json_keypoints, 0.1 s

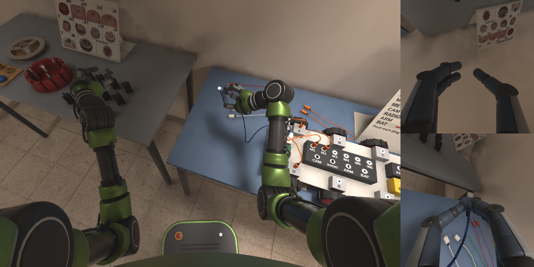R 642 -118 1038, 75 55 -37, 62 -38 68, 0, tips 0 -10 143, 12 -4 141, -12 15 147. L 648 343 1154, 96 -3 -27, 14 90 40, 21, tips 0 20 145, 12 -18 146, -12 -19 147. Base. Head -1 60. Camera 100 -1 1647, 50 -1 -87, -3 -100 0
{"right": {"points": [552.2, -183.8, 1082.3, 635.8, -114.0, 1031.0, 648.2, -121.6, 1044.7], "thumb": [0.0, -9.7, 142.9], "index": [11.5, -3.9, 141.5], "middle": [-11.5, 15.4, 147.0]}, "left": {"points": [532.0, 346.3, 1186.6, 650.5, 361.2, 1162.7, 644.7, 323.9, 1146.1], "thumb": [0.0, 19.7, 145.4], "index": [11.5, -18.3, 146.4], "middle": [-11.5, -18.9, 146.6]}, "base": [0.0, 0.0, 0.000], "head": [-0.026, 1.047]}

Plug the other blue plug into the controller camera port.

{"right": {"points": [508.7, -210.0, 1136.0, 607.1, -157.2, 1091.0, 617.1, -168.2, 1104.3], "thumb": [0.0, 7.7, 134.6], "index": [11.5, -12.0, 137.6], "middle": [-11.5, -12.2, 133.1]}, "left": {"points": [531.9, 345.9, 1187.0, 650.3, 360.7, 1162.9, 644.5, 323.6, 1146.4], "thumb": [0.0, 18.9, 145.6], "index": [11.5, -17.7, 146.3], "middle": [-11.5, -18.6, 146.5]}}
